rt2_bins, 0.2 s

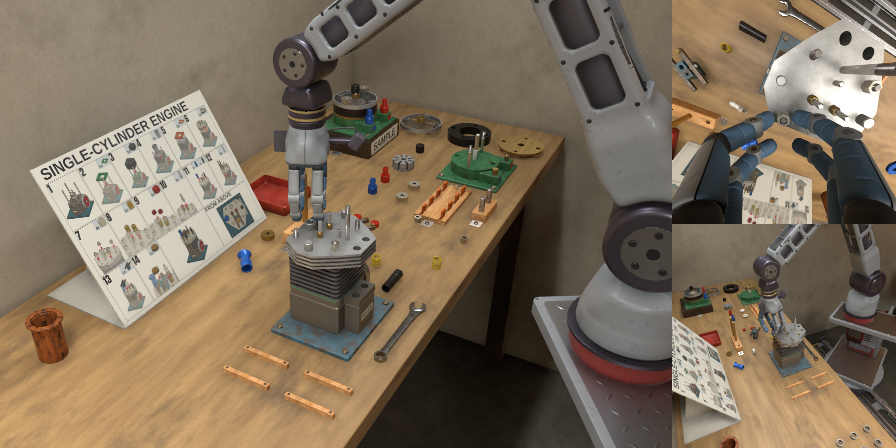R 746 -241 188, 0 6 -100, 10 99 6, 18, tips 18 -17 146, 18 17 146, -18 17 146, -18 -17 146. Base. Camera 752 757 761, -4 -85 -52, -100 5 0

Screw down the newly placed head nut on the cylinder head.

0 128 127 128 128 128 116 225 128 130 128 128 125 128 128 126 128 128 130 128 128 128 128
